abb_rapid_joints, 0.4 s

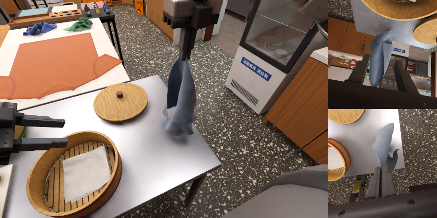R joints 97 53 -75 104 -78 106 53, 423 -227 1121, 0 7 -100, 2 -100 -7, 2. L joints 73 66 -79 122 114 -47 -44, 379 99 1032, 7 -78 -62, 100 8 1, 47. Torso joints 451. Base. Head -24 48. Camera 112 -32 1322, 61 -27 -74, -41 -91 0
T_ROB_R: MoveAbsJ [96.7,52.7,-74.8,103.6,-78.2,105.5,52.5], vmax, fine, tool0;
T_ROB_R: g_MoveTo 1.7;
T_ROB_L: MoveAbsJ [72.5,65.9,-78.6,121.7,114.0,-47.1,-43.9], vmax, fine, tool0;
T_ROB_L: g_MoveTo 46.6;
Set_torso [450.6];
Set_base [0.0,0.0,0.0];
Set_head [-24.0,48.1];

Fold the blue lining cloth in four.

T_ROB_R: MoveAbsJ [112.7,51.1,-84.3,101.4,-68.2,106.6,53.5], vmax, fine, tool0;
T_ROB_R: g_MoveTo 0.0;
T_ROB_L: MoveAbsJ [64.0,59.4,-79.2,122.6,117.5,-29.4,-50.3], vmax, fine, tool0;
T_ROB_L: g_MoveTo 42.1;
Set_base [-0.3,0.0,0.0];
